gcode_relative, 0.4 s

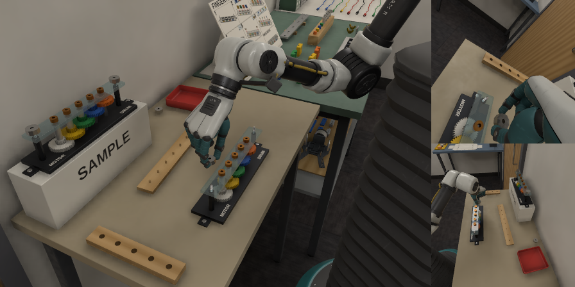R 482 -246 117, 0 0 -100, 91 42 0, 9, tips 15 30 124, 15 63 125, 7 44 63, -10 42 57, -22 42 51. Base. Camera 765 300 608, -38 -71 -59, -88 47 0

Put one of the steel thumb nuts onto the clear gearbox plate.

G91 G1 X15.3 Y30.6 Z-0.9 A0.0 B0.1 C3.8 S0.0
